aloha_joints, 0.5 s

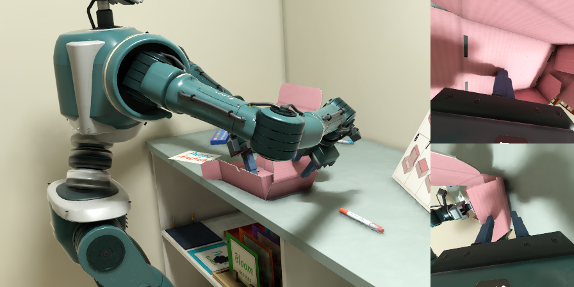R joints 55 60 -67 100 113 -64 21, 430 -178 895, -6 69 -72, 7 -72 -70, 38. L joints 83 34 -113 106 82 -41 78, 404 37 816, 4 -43 -90, 7 -90 43, 0. Torso joints 393. Base. Camera -323 -1408 1338, 38 89 -25, 91 -41 -8
[1.450, 0.592, -1.970, 1.854, 1.424, -0.719, 1.355, 0.00, 0.952, 1.047, -1.163, 1.745, 1.964, -1.124, 0.362, 0.34, 0.393, 0.000, 0.000, 0.000]

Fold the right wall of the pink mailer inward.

[1.434, 0.581, -1.977, 1.836, 1.420, -0.712, 1.351, 0.00, 0.975, 0.997, -1.188, 1.780, 1.887, -1.107, 0.468, 0.51, 0.392, 0.000, 0.000, 0.000]
